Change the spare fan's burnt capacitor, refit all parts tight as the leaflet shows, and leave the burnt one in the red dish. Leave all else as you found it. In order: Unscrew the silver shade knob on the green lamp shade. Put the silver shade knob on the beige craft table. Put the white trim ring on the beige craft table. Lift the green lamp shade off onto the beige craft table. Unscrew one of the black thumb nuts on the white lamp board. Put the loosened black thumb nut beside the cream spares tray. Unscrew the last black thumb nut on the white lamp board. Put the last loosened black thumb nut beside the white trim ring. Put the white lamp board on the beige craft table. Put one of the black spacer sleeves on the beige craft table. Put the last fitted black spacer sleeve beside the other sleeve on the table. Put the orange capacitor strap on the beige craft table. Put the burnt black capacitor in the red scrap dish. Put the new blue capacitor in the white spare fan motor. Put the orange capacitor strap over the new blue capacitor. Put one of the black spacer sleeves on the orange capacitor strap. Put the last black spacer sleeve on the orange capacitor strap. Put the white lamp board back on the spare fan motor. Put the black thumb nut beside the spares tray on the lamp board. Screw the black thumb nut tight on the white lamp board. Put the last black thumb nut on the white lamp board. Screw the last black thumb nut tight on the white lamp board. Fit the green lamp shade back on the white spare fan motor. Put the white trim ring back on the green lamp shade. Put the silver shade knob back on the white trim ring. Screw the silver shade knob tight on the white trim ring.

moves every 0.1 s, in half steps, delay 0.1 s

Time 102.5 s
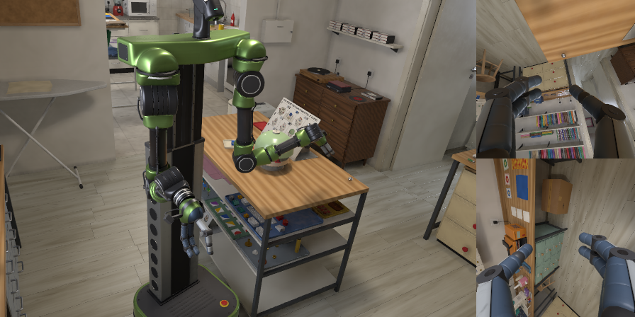C527 R488687467534578448445562557072t500455646i512544647m488544647e438702574 L634704692564571529479480596042t500530645i512471646m488471647e524702643

L440498579501486499500 B508503477
L443498576500488500500 B507503478
L447498571500488500500 B507503480
L451498569500488500500 B507503481
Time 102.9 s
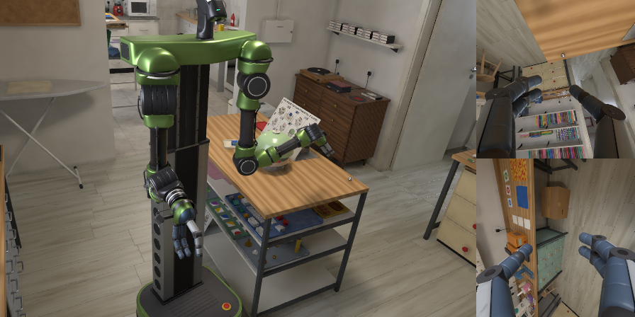C527 R481687465530578445449562560072t500455646i512544647m488544647e438702575 L634704692564571530478480595042t500530645i512471646m488471647e525702638

L454500564500488500500 B506503482
L459498560502490501500 B505503484
L461498553502492501500 B505502486
L465498549500492500500 B505502487
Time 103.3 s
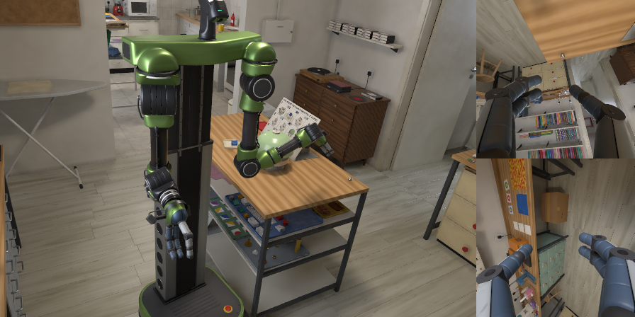C527 R475687463527578444452562563072t500455646i512544647m488544647e438702575 L633704692564571530478480595042t500530645i512471646m488471647e527702633

L467498541 B504502489
L474500533501494498500 B503502491
L479500527 B502501493
L485500523500496500500 B502500495
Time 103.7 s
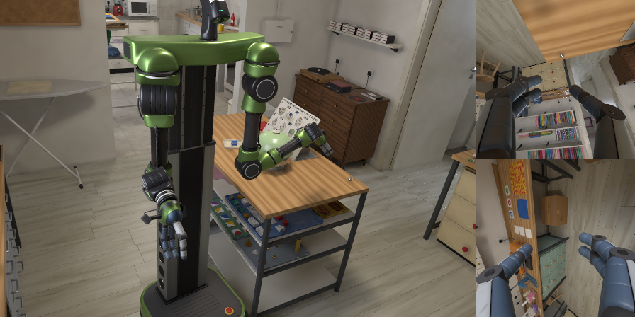C527 R472687462525578443455562564072t500455646i512544647m488544647e439702576 L633704693564571530478480595042t500530645i512471646m488471647e528702630

hold
L493498510500498500500
hold
hold
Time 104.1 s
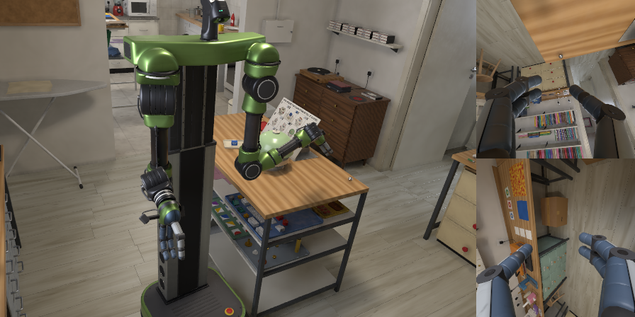C527 R471687461525578443455562565072t500455646i512544647m488544647e439702575 L632704694564571531477480595042t500530645i512471646m488471647e528702628

hold
hold
hold
R497502500 L497502500
R497514500e500514500 L499514502e500514500
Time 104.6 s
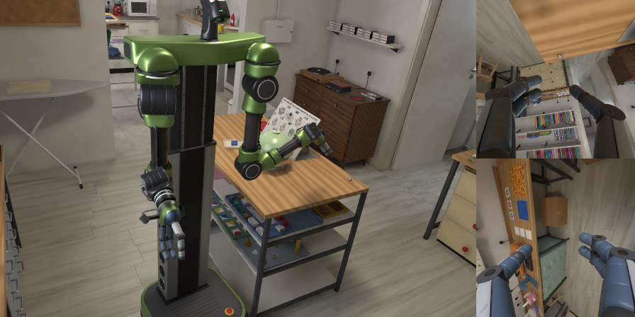C527 R471687462525578443455562565072t500455646i512544647m488544647e439702575 L632704694564571531477479595042t500530645i512471646m488471647e528702628

R499532502e500532500 L499532502e500532500
R499550502e500548503 L499550502e500548500
R499562502e498554506 L499562502e497556498
R499566502e500556507 L499564502e497556498
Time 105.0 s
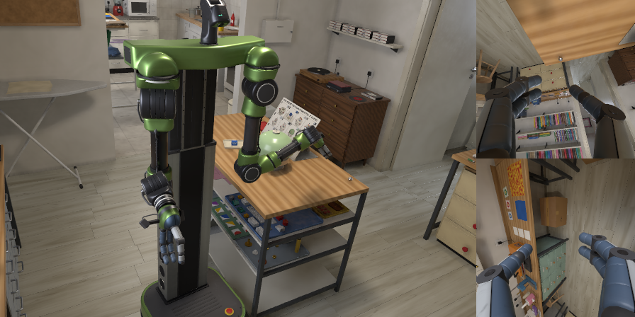C527 R471692462525578443455562565072t500455646i512544647m488544647e439706576 L632709694564571531477479595042t500530645i512471646m488471647e528706628

R499560502e500556503 L497558500e498556499
R497544500e502556491 L497544500e503556502
hold
hold
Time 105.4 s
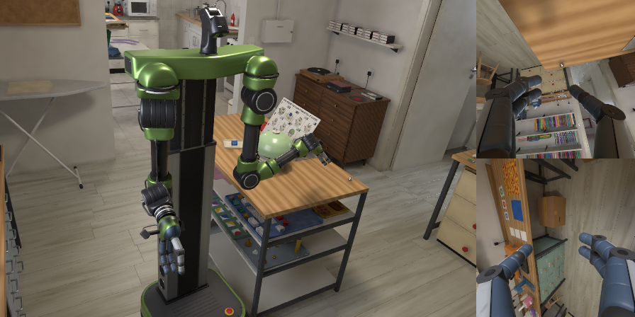C527 R471701462525578443455562565072t500455646i512544647m488544647e439715576 L632718694564571531477479595042t500530645i512471646m488471647e527715628

hold
hold
L538530526500498500500
R499500502 L577558550500494500500
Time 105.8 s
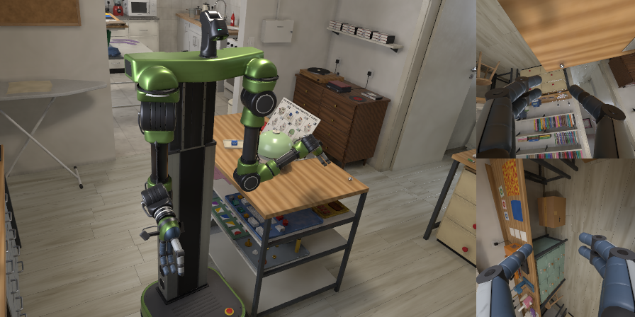C527 R470702462525578443455562565072t500455646i512544647m488544647e439717575 L632719694564571531477479595042t500530645i512471646m488471647e528718628

L610582570500490500500
L621590578500490500500
L623592580500490500500
L624592581500490500500
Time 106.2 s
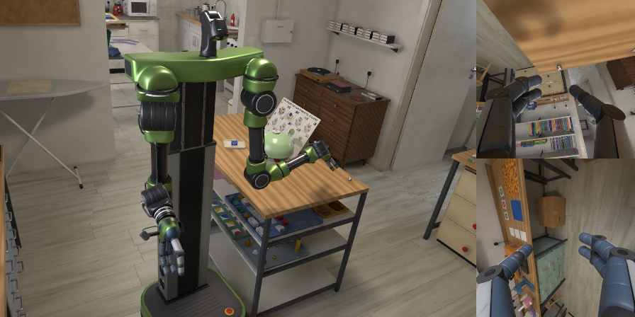C527 R471702462525578443455562565072t500455646i512544647m488544647e439717575 L648731705562571534472479594042t500530645i512471646m488471647e540717634

L623590583500490500500
L620586580500490500500
L603572570500492500500
L582558554500494500500
